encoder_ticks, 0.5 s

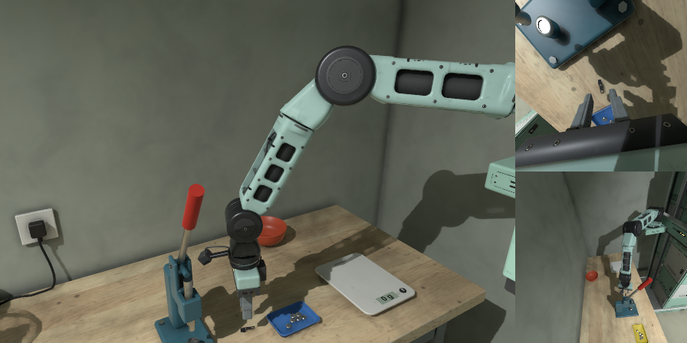R joints -43 78 12 76 -26 29 -2, 578 318 64, 0 0 -100, 95 -33 0, 30. Torso joints 930. Camera -49 638 663, 81 -46 -36, -49 -87 -1
1557,2941,2187,2911,1757,2374,2020,30,930

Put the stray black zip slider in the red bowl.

1557,2955,2187,2899,1752,2367,2011,30,930
